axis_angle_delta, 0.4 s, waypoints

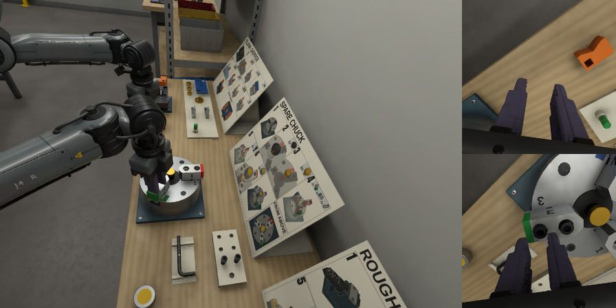R 339 -48 154, 5 -3 -100, 45 89 0, 22. L 276 278 132, 0 0 -100, 67 74 0, 30. Base. Camera 404 -433 663, 20 68 -70, 98 -13 15

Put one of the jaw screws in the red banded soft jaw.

right position: 10.1 -9.4 -3.8; rotation: 0.01 0.02 1.00 17.6; gripper: 2.7
left position: 0.0 0.0 0.0
base: 0.0 0.0 0.0
